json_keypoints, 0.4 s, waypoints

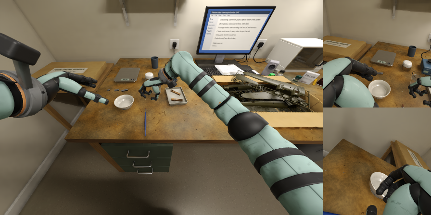R 624 66 125, -18 18 -97, 31 94 12, 12, tips 14 23 90, 15 57 92, 5 37 63. L 476 166 284, 46 -58 -67, -78 -62 1, 81, tips 13 10 103, 18 -89 104, 3 -89 105. Camera 257 2 451, 69 1 -72, 1 -100 0
{"right": {"points": [645.9, 43.9, 241.3, 618.9, 50.7, 123.5, 628.6, 80.5, 127.2], "thumb": [14.2, 22.6, 90.3], "index": [14.7, 56.8, 91.7], "middle": [5.3, 36.7, 62.7]}, "left": {"points": [421.2, 236.5, 363.9, 437.0, 135.0, 284.0, 515.7, 197.7, 283.2], "thumb": [12.7, 10.3, 103.3], "index": [17.8, -89.0, 104.3], "middle": [3.4, -89.5, 105.3]}}

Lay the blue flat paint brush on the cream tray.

{"right": {"points": [612.5, 93.6, 155.3, 603.9, 76.4, 35.8, 600.5, 107.9, 35.7], "thumb": [14.2, 22.5, 90.3], "index": [14.7, 57.0, 91.8], "middle": [4.5, 36.7, 62.3]}, "left": {"points": [421.3, 236.6, 363.9, 437.0, 135.2, 284.0, 515.7, 197.8, 283.2]}}
